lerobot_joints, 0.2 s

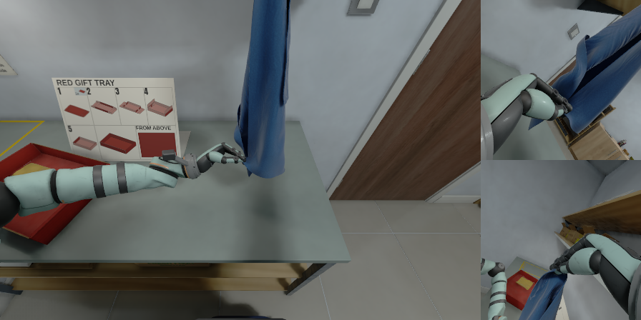R joints 116 46 -33 54 162 -96 16, 495 -39 1398, -21 63 -75, 23 78 59, 0, tips 8 40 104, 18 38 104, 1 43 108. L joints 72 57 -79 102 35 31 116, 488 -4 986, -40 -91 11, -91 41 0, 0, tips 11 -40 103, 18 -37 104, 2 -38 105. Torso joints 194. Base. Head 0 36. Camera 179 0 1313, 68 0 -73, 0 -100 0
{"right_j1.pos": 116.1, "right_j2.pos": 45.9, "right_j3.pos": -33.4, "right_j4.pos": 54.3, "right_j5.pos": 161.7, "right_j6.pos": -96.3, "right_j7.pos": 15.9, "right_grip.pos": 0, "right_thumb_x.pos": 8.5, "right_thumb_y.pos": 40.1, "right_thumb_z.pos": 104.1, "right_index_x.pos": 17.6, "right_index_y.pos": 38.3, "right_index_z.pos": 104.2, "right_middle_x.pos": 1.2, "right_middle_y.pos": 42.5, "right_middle_z.pos": 107.7, "left_j1.pos": 72.1, "left_j2.pos": 56.9, "left_j3.pos": -79.0, "left_j4.pos": 102.3, "left_j5.pos": 35.1, "left_j6.pos": 31.3, "left_j7.pos": 116.3, "left_grip.pos": 0, "left_thumb_x.pos": 10.9, "left_thumb_y.pos": -40.0, "left_thumb_z.pos": 103.0, "left_index_x.pos": 17.9, "left_index_y.pos": -36.7, "left_index_z.pos": 103.5, "left_middle_x.pos": 2.2, "left_middle_y.pos": -38.0, "left_middle_z.pos": 105.2, "t1.pos": 194.1, "forward.pos": 0.0, "left.pos": 0.0, "turn_left.pos": 0.0, "pan.pos": 0.1, "tilt.pos": 36.1}

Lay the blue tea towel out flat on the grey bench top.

{"right_j1.pos": 116.1, "right_j2.pos": 45.9, "right_j3.pos": -33.4, "right_j4.pos": 54.2, "right_j5.pos": 161.8, "right_j6.pos": -96.4, "right_j7.pos": 15.9, "right_grip.pos": 0, "right_thumb_x.pos": 15.0, "right_thumb_y.pos": 61.5, "right_thumb_z.pos": 95.0, "right_index_x.pos": 15.1, "right_index_y.pos": 25.7, "right_index_z.pos": 97.7, "right_middle_x.pos": 4.4, "right_middle_y.pos": 31.1, "right_middle_z.pos": 101.4, "left_j1.pos": 72.1, "left_j2.pos": 56.9, "left_j3.pos": -79.0, "left_j4.pos": 102.3, "left_j5.pos": 35.1, "left_j6.pos": 31.3, "left_j7.pos": 116.2, "left_grip.pos": 0, "left_thumb_x.pos": 15.2, "left_thumb_y.pos": -56.9, "left_thumb_z.pos": 94.6, "left_index_x.pos": 15.4, "left_index_y.pos": -26.5, "left_index_z.pos": 98.4, "left_middle_x.pos": 3.9, "left_middle_y.pos": -31.6, "left_middle_z.pos": 101.6, "t1.pos": 194.1, "forward.pos": 0.0, "left.pos": -0.2, "turn_left.pos": 0.0, "pan.pos": 0.2, "tilt.pos": 36.2}
